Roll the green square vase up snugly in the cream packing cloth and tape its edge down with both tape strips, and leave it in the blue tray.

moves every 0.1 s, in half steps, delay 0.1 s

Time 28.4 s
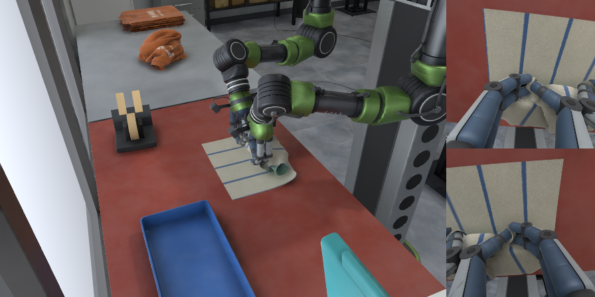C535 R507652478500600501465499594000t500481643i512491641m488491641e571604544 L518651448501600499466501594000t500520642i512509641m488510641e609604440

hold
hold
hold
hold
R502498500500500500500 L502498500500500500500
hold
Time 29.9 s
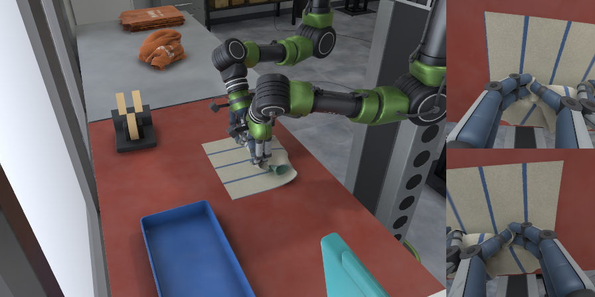C535 R507651477500600501465499594000t500481643i512491641m488491641e570604544 L517651447501600499466501594000t500520642i512509641m488510641e608604440

Rt500508499i500515503m500515503 Lt500492500i500485503m500484504
Rt500501502i500521504m500525505 Lt500499503i500479504m500478505
Rt500498504i500526505m500526506 Lt500502503i500474504m500478504
Ri500521503m500524504 Lt500505504i500479503m500476504
Rt500498502i500511502m500512502 Lt500503502i500490502m500488502
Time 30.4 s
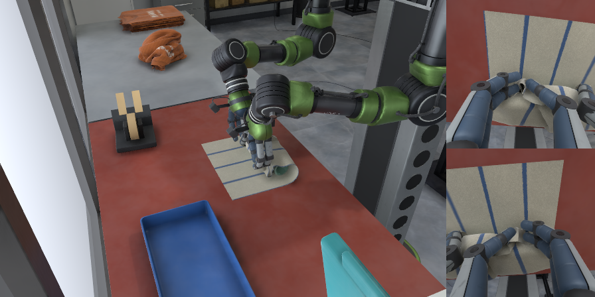C535 R507651477500600501465499594014t500482645i512512646m488514646e570604544 L517651447501600499466501594012t500518645i512487646m488489645e608604440

Ri500503500m500502500 Lt500501500m500495501
R500498502t500495499i500504500m500502500 Lt500505499i500497500m500496500
R492504503502500502500t500487499i500512500m500509500 L497504496t500513499i500488500m500489500
R485502504t500479500i500520500m500519500 L493508491498500500500t500521500i500480500m500480500
R485484508t500474500i500525500m500525500 L492502487t500526500i500474500m500475500
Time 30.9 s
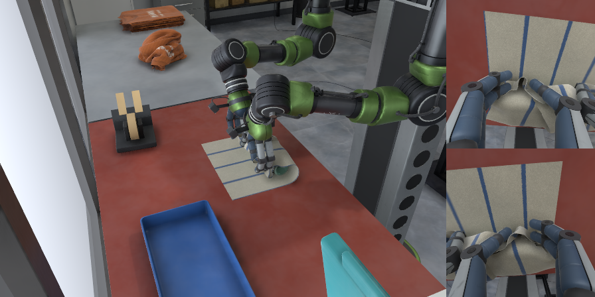C535 R506651478500600502465498594034t500474646i512525647m488525647e570604544 L517651447501600499466501594034t500527645i512475647m488475647e608604440

R491458511500502502500t500476500i500524500m500525500 L494492487t500519500
R506438513497502506500t500479499 L498482488t500515499
R527434511497502512500 L501478490t500507499
R556450503491504523500t500496499m500503499 L501476494500500498500t500502500
R579470494488506533500t500501500 L500476502501502494500t500499500m500499500
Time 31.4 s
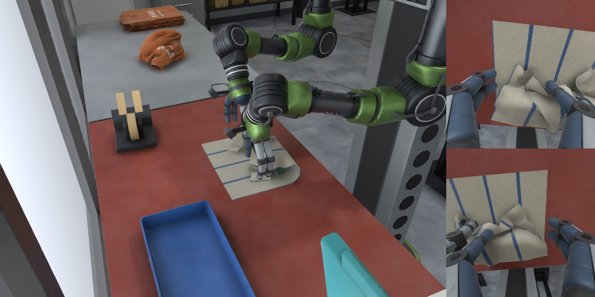C535 R507641479495600500466498594091t500444645i512552647m488553647e571604544 L516649444501600499466502594081t500551645i512453647m488453647e607604439

R592486487485508538500 L496480518504504486500
R593492485483508538500 L492488533506506481500
R588496487483506538500 L487494543509508477500t500499500
R584498488483506536500 L484498546511510475500
R576498489484506532500 L486500547511510475500
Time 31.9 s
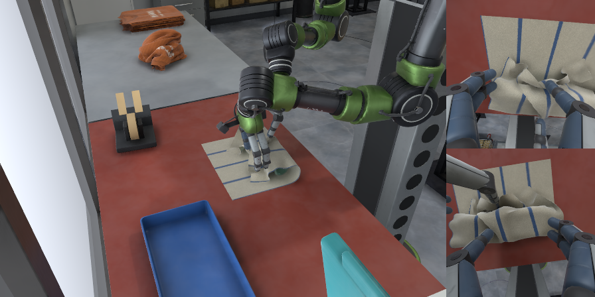C535 R525639477467594491472499596090t500445645i512552647m488553646e587599566 L514646450513599502470502595080t500550645i512452647m488453647e599603439

R568498488484504528500 L488502547511508475500
R560504489485502524500 L488504549513508475500
R552512490487502521500 L490508545513508477500
R537528493490500517500 L497518538510506481500
R523540493493500511500 L505530527506504487500
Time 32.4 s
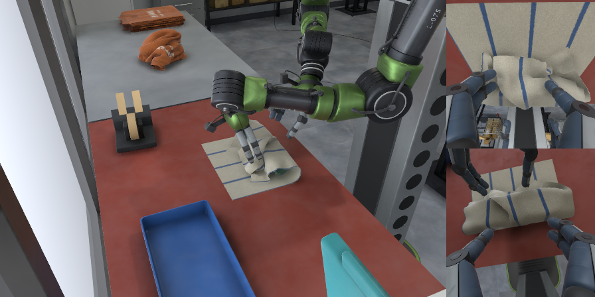C535 R538640474449584483475504597090t500446645i512552647m488553646e577593585 L512647460532594510476498597080t500549645i512452647m488453647e585601439

R509548495497500506500 L510536517
R499548494 L513536510
R489538495 L512530503
R487528494 L512524501
R490514497 L508514501
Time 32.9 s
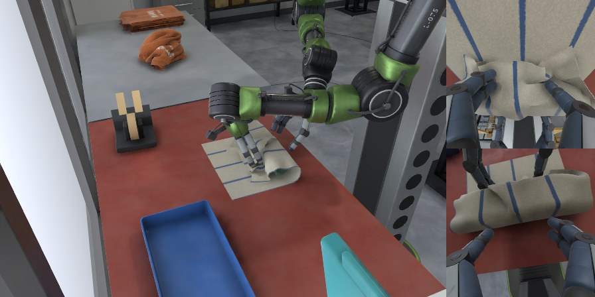C535 R538649473446582481475505597090t500446645i512552647m488553646e573593585 L513654463536593511477497597080t500549645i512452647m488453647e583600440

hold
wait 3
Lm500499500
R498498498 Lt500500501
R489494493 L502502500502500500500
R483486490498502500500 L504502500502500498500
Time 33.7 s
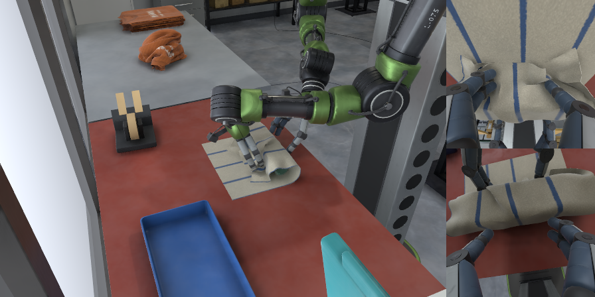C535 R537650473446582481475505597090t500446645i512552647m488553646e575594584 L514655463536593511477497597080t500549645i512452647m488452647e584601440

R485478492 L508500501505498495500t500499500
R493472495 L516500504506500487500
R502472500i500501500 L525500507509500475500
R512476503 L533498510512500467500
R519482506 L539496513512500465500m500501500
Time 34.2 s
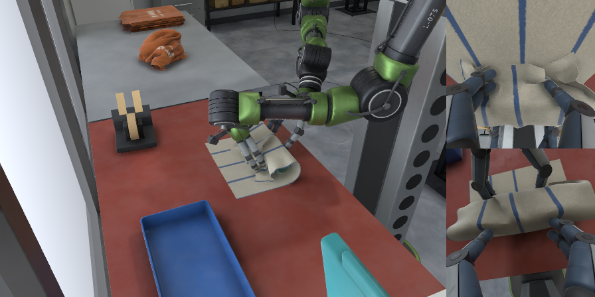C535 R535646471446582481475506597090t500446645i512553647m488553646e576594583 L516656464542590514477495597079t500548646i512452647m488451647e582600440

R525486509 L542496515512500469500t500501500
R525492509 L541494513509500479500
R519498506
R502498500 L504494500500500498500t500501499m500502499
R485500494 L475494491497500508500
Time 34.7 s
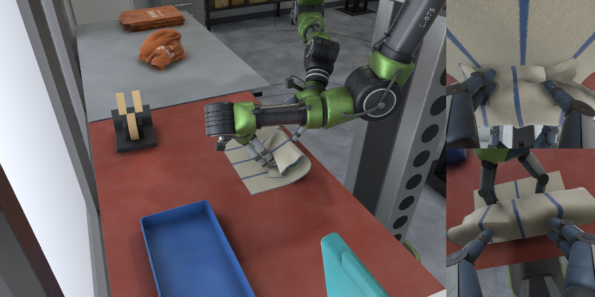C535 R540642473446582481475506597090t500446645i512553647m488553646e572593587 L523655467558579520475493597079t500548646i512452647m488451647e580599439

R473498489 L450494482493500521500
R475500489 L440496476490500531500t500501500m500501500
R491500495i500499500 L450500482487500537500m500500501
R508508503 L471502488488500535500m500499501
R523524509 L496502500491500525500
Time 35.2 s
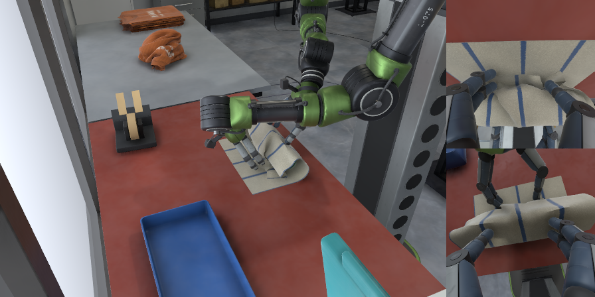C535 R536642472446582481476506597090t500446645i512554647m488553646e576594584 L513655463546587516476495597080t500550645i512452647m488453646e578599439

R527538509 L514500504t500499500
R516542504 L523500507497500506500
R498532498 L521500507
R485514492
R481496494 L510500503502500498500
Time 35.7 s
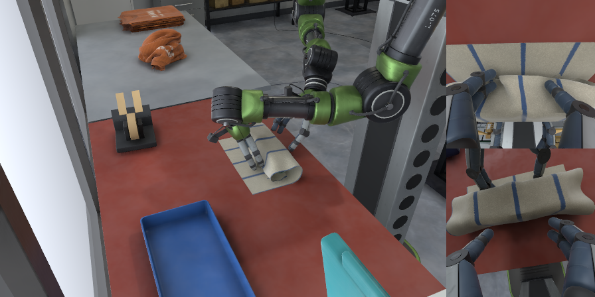C535 R539649473446582481475506597090t500446645i512553647m488553646e573594585 L514656464535593512477496597080t500549645i512452647m488452647e585601440

R485480494 L512500503503500492500
R492472497 L515500506506500485500
R502472500 L525498509509500475500t500500501
R510476503 L533496510512500467500
R519480506 L541496513512500465500
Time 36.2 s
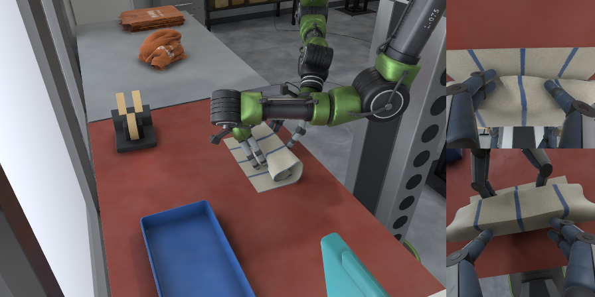C535 R536646472446582481475506597090t500446645i512553646m488553646e575594584 L517656465542590515477495597079t500548645i512452647m488451647e584600440

R525486509t500501500 L541496513512500469500t500501500m500501500
R527492509 L541496513509502479500
R519496506 Lm500502500
R502498498 L504494500500502498500
R487498492 L475494489497500508500
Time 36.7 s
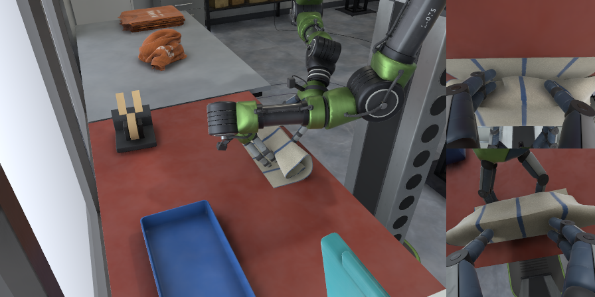C535 R541642474446582481476506597090t500446645i512554646m488553646e571593587 L524656467558579520475493597080t500549646i512452647m488452647e581600439

R473498489 L450494480493500521500t500501499m500501499
R475498491 L440496476490500531500
R491500495 L450498482487500537500m500499500
R510508503 L471502490488500533500
R523524507 L498502500491500523500
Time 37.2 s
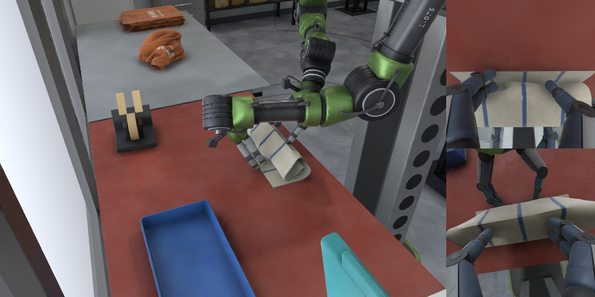C535 R537642472446582481476506597089t500446645i512553647m488553646e575594585 L514655464545588516476495597080t500550645i512452647m488453646e579599439

R525538509 L516502504494500513500
R514542504t500499500 L523500507t500499500
R502536500 L521500507
R496524498 L514500504
hold
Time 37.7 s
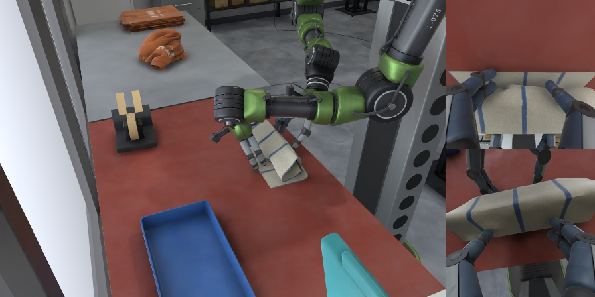C535 R540649473446582481475506597090t500446645i512553647m488553646e572593586 L516656464535593512477497597080t500549645i512452647m488452647e586601440

hold
hold
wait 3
R494494497 L500498500
R485486494502498502500 L500498502500502500500
R485478494 L504498502502502496500
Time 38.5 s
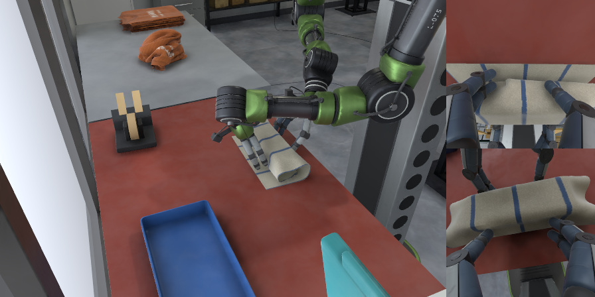C535 R539650473446582481476506597090t500446645i512553647m488553646e573593585 L516656464536593512477497597080t500549645i512452647m488452647e587601440

R490472497 L512498503505502489500
R502472500 L520498504509500479500
R510474503 L529496510510500469500
R519480506 L537496513512500465500t500501501
R525484509 L540496515512500467500
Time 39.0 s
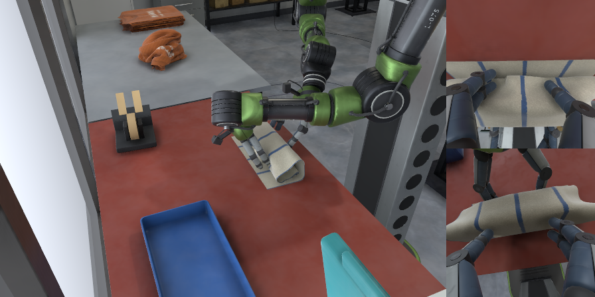C535 R538645472445582482475505597090t500446645i512553647m488553646e574594585 L519656465545588515477495597079t500549645i512452647m488452647e584600440

R527490509t500501500 L541496513509502475500
R523494507 L533496510
R510496501 L510496501502502496500
R493498495 L485496492499502506500
R477498491i500498501 L456494482496502518500m500501500
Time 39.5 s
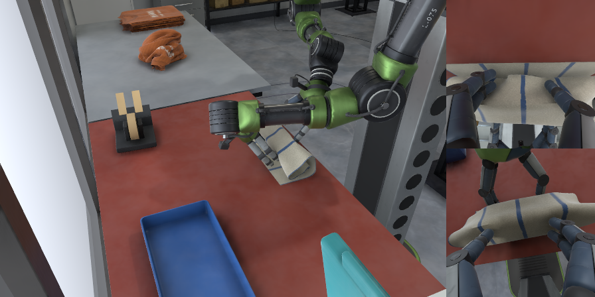C535 R542642474445582482475505597090t500446645i512554646m488553646e569592587 L525655468559579520476494597080t500549646i512452647m488452647e582600440

R473500491 L440496478490500529500
R485500494i500499500 L446498481488500535500
R502504498 L464500485487500537500
R521518507 L491502495491500527500
R529534510i500501500 L512502503494500517500
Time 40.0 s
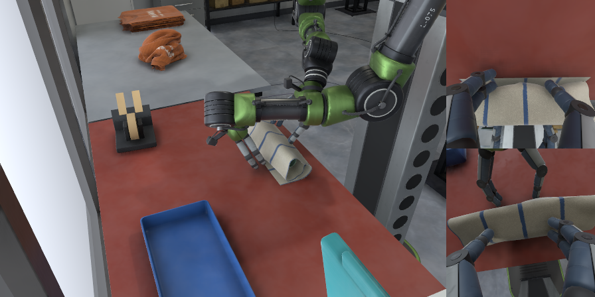C535 R538642473445582482475505597089t500446645i512552647m488553646e573593586 L514655464542589514477495597080t500549646i512452647m488452647e581600439

R519540506 L521502509
R504538500t500499500 L525500509t500500499
R498524498 L518500504m500499500
R498512498 L512500501
hold
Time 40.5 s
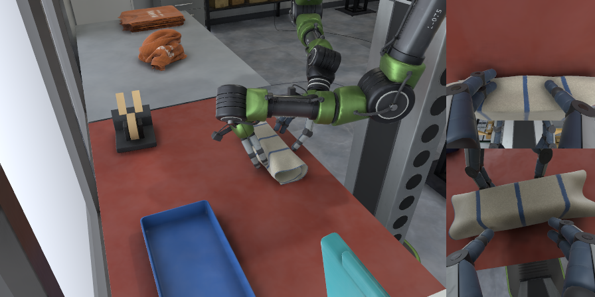C535 R541650474445582481475505597090t500446645i512553647m488553646e571593586 L517655465535593511477497597080t500549645i512452647m488452647e588601440

R502500500
Lt500499500
hold
R496496498
R487492494500500498500
R479486491 L498500500502500496500
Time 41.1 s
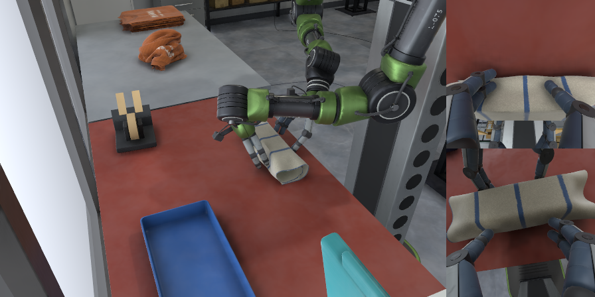C535 R540650473445582481475505597090t500446645i512553647m488553646e571593586 L518656465536593512477497597080t500549645i512452647m488452647e588602440

R473476489 L494500497503500492500t500500501
R469472488 L491500495506500483500
R467472488 L489498495509500473500
R465476488 L485498494512500467500m500501500
R467480488 L485496494512500467500
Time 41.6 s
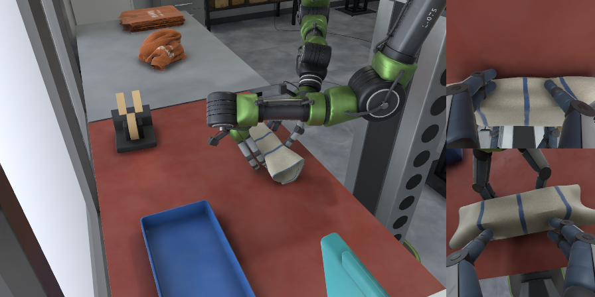C535 R534645471446582482475505597090t500446645i512553647m488553646e577594583 L515656464546588515476495597079t500549646i512452647m488452647e582600439

R471486488 L487494494512500471500
R481492492t500501500 L492494497508502481500
R483496492i500499500 L489494495t500501499
R481496492 L479494491500502502500
R475496491 L462494485496500514500
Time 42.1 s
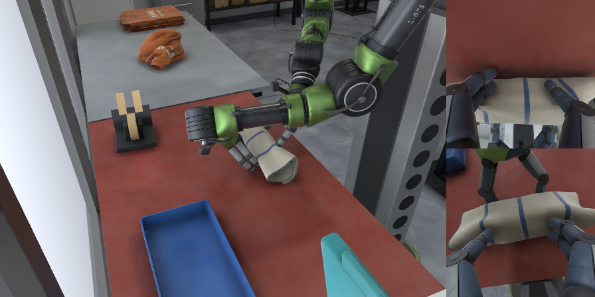C535 R529642469446582482475505597090t500446645i512554646m488553646e580596579 L512655463559578520475493597079t500548646i512452647m488452647e568595438

R471498488498500500500 L444496479493500525500t500501500
R479500491 L440498476488500533500
R494502497i500499500 L450500482487500537500
R512512503 L473502491488500533500
R527526509 L498500500491500521500
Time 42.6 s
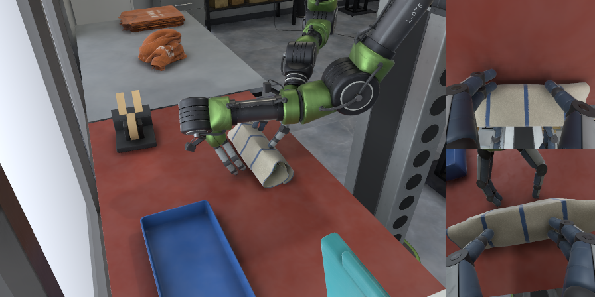C535 R524642468446582481475506597089t500446645i512553646m488553646e582597575 L500655458542589515476495597080t500550645i512452647m488452647e566594437

R525538507 L517500506497500512500
R512540503 L523500507
R496530498 L523500507500500502500
R483510492 L516500504
R475492491 L508500503500500496500t500499500
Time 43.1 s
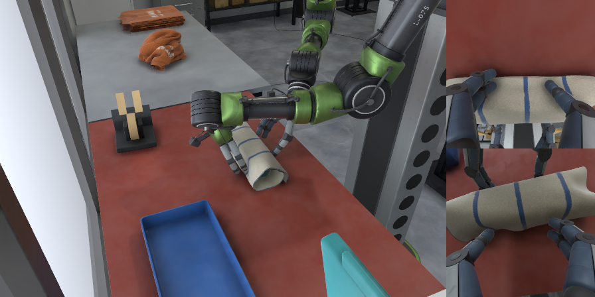C535 R527650468446582481475506597089t500446645i512553646m488553646e581596577 L503655459535593512477496597080t500550645i512452647m488452647e573597438

R471478488 L500500500503500492500
R469472488t500499500 L492498497506500483500m500499500
R467470488 L489500495509502473500
R465476488 L485498494512502467500
R466480486i500500501 L483496494512500465500
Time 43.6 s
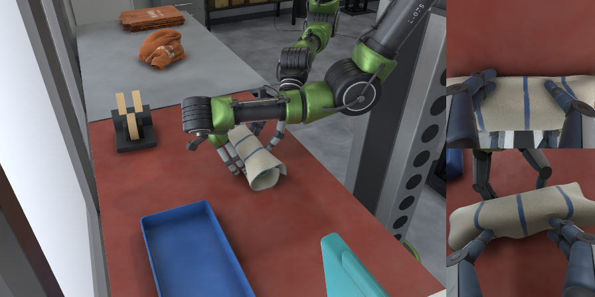C535 R520645466446582481475506597089t500446645i512553646m488553646e582598572 L501656459546588515477495597079t500549645i512452647m488452647e567594438

R471486488 L487494494512500471500
R481490492i500500501 L493492495508500481500t500501500m500501500
R485494494 L491494495
R483496494 L481494492500502502500
R475498491 L462494485496502514500
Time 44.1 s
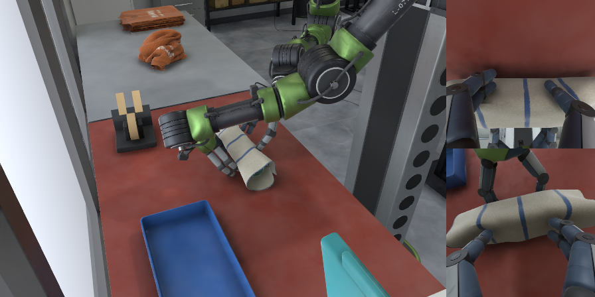C535 R515643464446582481475506597090t500446645i512553647m488553646e582599568 L498655458559578521475493597079t500549646i512452647m488452647e552585435

R469498488t500500501 L442494479491502525500t500501500
R477498489 L440498478488500533500
R494500497 L452500482487500537500
R506500501t500501500 L479502491490500531500
L504500500493500521500
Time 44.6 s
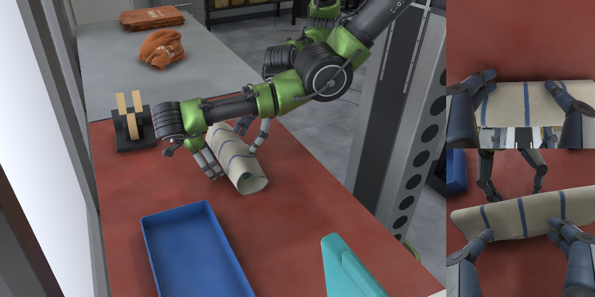C535 R510643463446582481475506597090t500445646i512553647m488553646e582600563 L486655453542590514477496597080t500549646i512452647m488452647e550583435

L519500506497500512500
L523500509
L521500507
hold
hold
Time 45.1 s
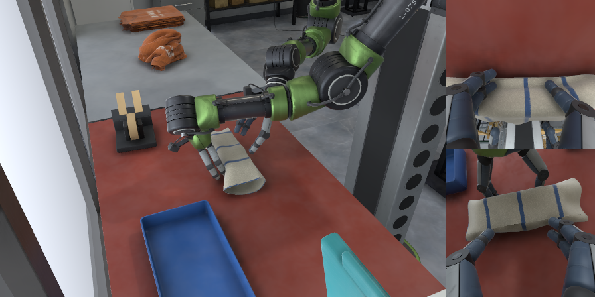C535 R511643463446582481475506597089t500446646i512553647m488553646e582600564 L490656454536593512477496597080t500549646i512452647m488452647e558589436

hold
hold
R513488506508488501500t500503499i500497499m500495500 L506486503
R521476511516474500500t500511499i500489499m500487500 L508474503
R517464524526456499500t500511500i500489500 L508462503
R507460537532444498500t500512500i500488500m500488500 L506456501t500499500
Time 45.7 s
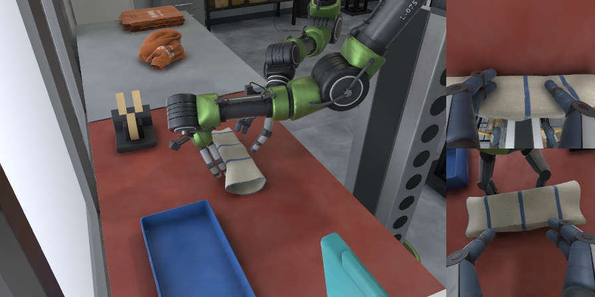C535 R513641464447583481469502595082t500450645i512550646m488549646e582600564 L490654455536593512477496597080t500549646i512452647m488452647e560590437

R488460551535436496500t500513500i500488500m500488500 L502448500
R473462559535432496500t500512500i500488500m500488500 L498440498498500502500t500496500i500504500m500504500
R464464566535428496500t500512500i500488500m500488500 L497438494495496507500t500488500i500512500m500512500
R459464569532430500500t500512500i500488500m500488500 L498440486492494517500t500488500m500512500
R459466573518442516500t500512500i500488500m500488500 L499450476486488533500t500488500i500512500m500512500
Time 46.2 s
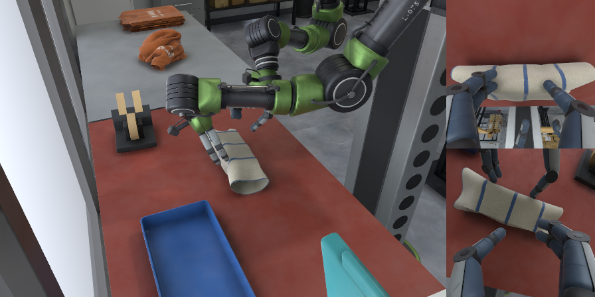C535 R510633474458588480429482568046t500468645i512532647m488531647e582602555 L490642454534593511476497597073t500545646i512456647m488456647e562591437

R460468576502454534500t500502500i500499500m500499500 L502460470483484542500t500488500i500512500m500512500
R461472574498456546500t500509497i500493498m500493498 L504472470483484542500t500488500i500512500m500512500
R457472569506452553500t500503500i500497500m500497500 L503478476486488534500t500488500i500512500m500512500
R454476561517450561500t500504500i500495500 L502488486491492521500t500487500i500513500m500512500
R451482552524448563500i500497501m500498501 Lt500488500i500513500m500512500
